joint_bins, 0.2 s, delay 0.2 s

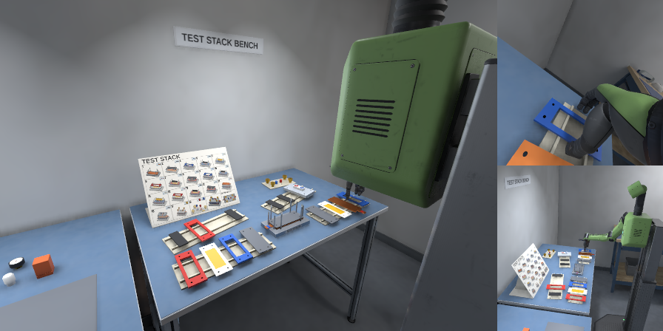R joints 14 40 59 -71 81, 427 -606 41, -1 -3 -100, -2 -100 3, 69, tips 15 4 124, 24 88 126, 6 88 126, -10 40 66. Torso joints 829. Base. Camera -132 438 559, 78 -54 -32, -57 -82 1

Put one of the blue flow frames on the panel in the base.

128 128 125 131 128 184 128 128 128 128 128 128 128 128 128 128 128 128 128 128 128 128
